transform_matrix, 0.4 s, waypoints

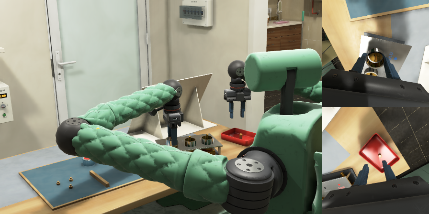R 450 -520 121, 0 0 -100, -71 -71 0, 40. L 573 -170 96, 0 0 -100, 73 -68 0, 50. Camera -335 1214 737, 55 -79 -29, -83 -56 -3
right matrix: 0.707 -0.708 0.001 0.450 -0.708 -0.707 0.000 -0.520 0.001 0.000 -1.000 0.121; gripper: 0.040
left matrix: 0.682 0.731 -0.004 0.573 0.731 -0.682 0.003 -0.170 -0.001 -0.005 -1.000 0.096; gripper: 0.050

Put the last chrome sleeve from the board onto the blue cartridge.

right matrix: 0.709 -0.705 0.001 0.450 -0.705 -0.709 -0.001 -0.520 0.001 0.000 -1.000 0.121
left matrix: 0.681 0.732 -0.003 0.573 0.732 -0.681 -0.005 -0.171 -0.006 0.001 -1.000 0.090; gripper: 0.040
